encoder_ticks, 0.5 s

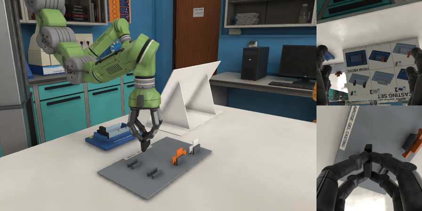R joints 57 23 20 69 123 144 98, 359 -619 1001, 0 0 -100, 85 -53 0, 0, tips 20 -6 145, 18 7 145, -18 6 145, -18 -10 146. L joints -10 -14 54 92 152 141 -11, 484 17 1129, 24 -48 -85, 93 35 7, 126, tips 18 74 147, 18 -74 147, -18 -74 147, -18 74 147. Torso joints 846. Base. Camera 179 -1302 1297, 30 91 -28, 95 -31 0
2692,2304,2273,2832,3450,3684,3167,0,20,-6,145,18,7,145,-18,6,145,-18,-10,146,1938,1893,2660,3095,3783,3652,1922,126,18,74,147,18,-74,147,-18,-74,147,-18,74,147,846,0,0,2048

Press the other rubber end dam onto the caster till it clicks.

2647,2175,2374,2891,3387,3763,2966,0,19,16,132,18,-24,124,-18,-25,124,-18,22,125,1937,1893,2660,3095,3783,3651,1923,126,18,74,147,18,-74,147,-18,-74,147,-18,74,147,846,0,0,2048
